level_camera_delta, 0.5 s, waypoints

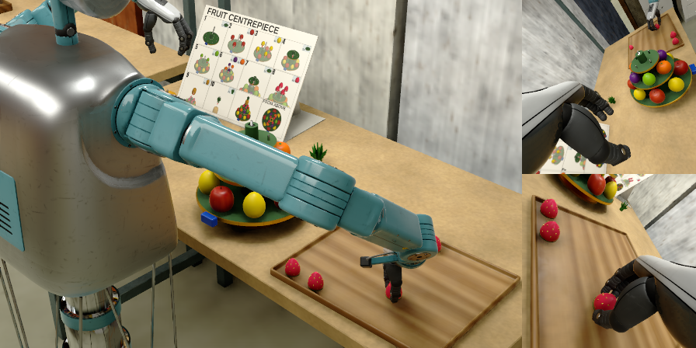R 241 994 1236, 1 100 0, 2 0 100, 26, tips 16 26 124, 22 66 125, 4 67 125. L -238 713 1811, 0 100 0, -98 0 19, 55, tips 15 -12 124, 21 -81 125, 4 -82 125. Base. Camera 1897, -1 51 86, 100 2 0

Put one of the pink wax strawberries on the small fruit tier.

R479423535501501501485t500512498i499491498m501495498 L500500500500500500501t499500500i500500500m500501500 B500500500
